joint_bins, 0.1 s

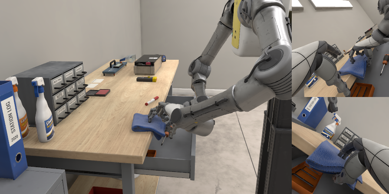R joints 31 9 -100 82 -47 -87 112, 461 110 155, 63 7 -77, 77 9 63, 57, tips 13 15 134, 25 88 135, 7 88 135, -11 44 71. L joints -2 72 -42 110 -159 -24 -153, 401 252 229, 44 -51 -74, -49 56 -67, 104, tips 9 10 133, 26 -112 135, 7 -112 135, -11 -44 71. Torso joints 924. Camera 282 1288 688, 18 -93 -32, -98 -18 -3

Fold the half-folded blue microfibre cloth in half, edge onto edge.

128 128 128 128 128 128 128 105 128 128 128 128 128 128 128 128 128 128 128 128 128 128 128 128 128 128 128 255 128 128 128 128 128 128 128 128 128 128 128 128 128
